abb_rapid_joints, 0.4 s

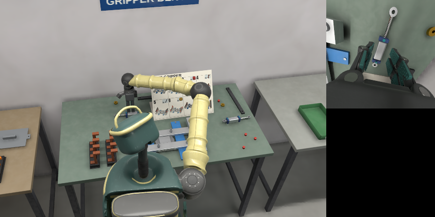R joints 109 17 70 84 110 79 -32, 807 56 84, 0 -1 -100, 100 6 0, 44. Torso joints 540. Base. Camera -804 13 1568, 73 -8 -68, -9 -100 2
MoveAbsJ [109.1,17.2,69.7,84.4,109.8,78.5,-31.7], vmax, fine, tool0;
g_MoveTo 44.5;
Set_torso [540.0];
Set_base [0.0,0.0,0.0];

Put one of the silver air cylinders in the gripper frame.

MoveAbsJ [108.6,17.3,69.0,84.1,109.0,77.7,-30.9], vmax, fine, tool0;
